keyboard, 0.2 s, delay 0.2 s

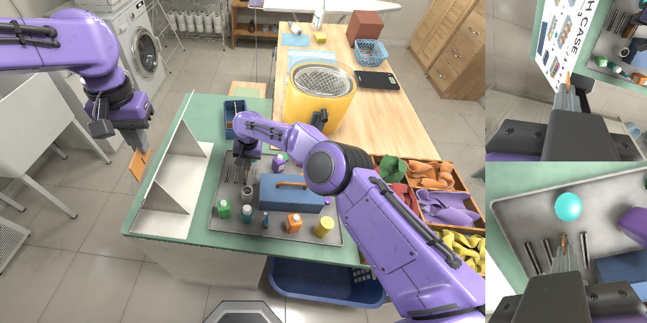R 17 656 492, 0 100 0, 99 0 -13, 2. L -220 352 317, 0 100 0, 100 0 0, 2. Base. Head 0 52. Camera 702, 0 79 62, 100 0 0

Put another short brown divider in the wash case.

R> r8 x2 L> x2
